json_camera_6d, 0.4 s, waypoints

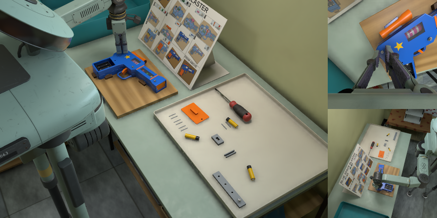R -171 -251 1568, 3 71 71, 10 70 -70, 14. Base. Camera 1004, -3 -71 -71
{"arm": {"position": [-0.171, -0.251, 1.568], "rotation": [0.994, -0.090, 0.055, 0.102, 0.702, -0.705], "gripper": 0.014}, "base": [0.000, 0.000, 0.000]}

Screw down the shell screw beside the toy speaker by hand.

{"arm": {"position": [-0.169, -0.246, 1.565], "rotation": [0.493, -0.624, 0.606, 0.869, 0.333, -0.365], "gripper": 0.014}, "base": [0.000, 0.000, 0.000]}
